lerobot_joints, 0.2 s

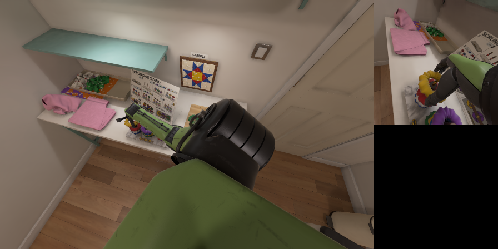R joints 23 8 67 -52 32, 632 -230 902, 10 20 -97, 88 -48 -1, 80, tips 15 -2 125, 23 92 125, 6 93 125, -10 43 56. Torso joints 873. Base. Head -58 60. Camera 85 -57 1611, 26 -42 -87, -85 -53 0
{"j1.pos": 23.2, "j2.pos": 7.5, "j3.pos": 66.9, "j4.pos": -52.2, "j5.pos": 32.3, "grip.pos": 83, "thumb_x.pos": 15.1, "thumb_y.pos": -2.4, "thumb_z.pos": 125.1, "index_x.pos": 23.3, "index_y.pos": 91.7, "index_z.pos": 125.1, "middle_x.pos": 6.4, "middle_y.pos": 93.4, "middle_z.pos": 125.5, "ring_x.pos": -10.0, "ring_y.pos": 42.7, "ring_z.pos": 55.7, "t1.pos": 872.6, "forward.pos": 0.0, "left.pos": 0.0, "turn_left.pos": 0.0, "pan.pos": -58.0, "tilt.pos": 60.1}

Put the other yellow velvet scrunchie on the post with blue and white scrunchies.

{"j1.pos": 23.5, "j2.pos": 7.3, "j3.pos": 62.0, "j4.pos": -47.1, "j5.pos": 32.0, "grip.pos": 68, "thumb_x.pos": 15.1, "thumb_y.pos": 7.4, "thumb_z.pos": 126.2, "index_x.pos": 22.8, "index_y.pos": 86.8, "index_z.pos": 125.4, "middle_x.pos": 6.4, "middle_y.pos": 88.0, "middle_z.pos": 125.4, "ring_x.pos": -9.9, "ring_y.pos": 42.3, "ring_z.pos": 55.9, "t1.pos": 872.6, "forward.pos": 0.0, "left.pos": -0.1, "turn_left.pos": 0.0, "pan.pos": -58.0, "tilt.pos": 60.1}
